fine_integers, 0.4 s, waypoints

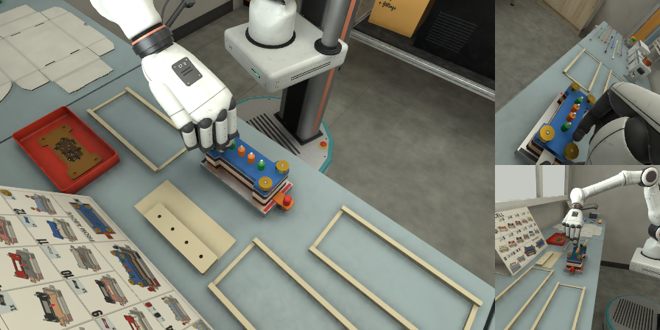R 484 391 103, 0 0 -100, -32 95 0, 18, tips 21 39 177, 22 95 178, 9 62 105, -14 57 94, -30 55 85. Base. Camera 632 753 561, -32 -48 -82, -85 53 2
48412,39079,10324,5123,-30992,8,1797,2081,3877,17662,2183,9450,17801,865,6158,10541,-1412,5713,9375,-3006,5527,8451,0,0,0

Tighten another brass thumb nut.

48392,39118,10021,5106,-30994,9,1667,2138,4122,17664,2163,9204,17789,851,6182,10578,-1421,5771,9303,-2968,5523,8445,1,-2,3
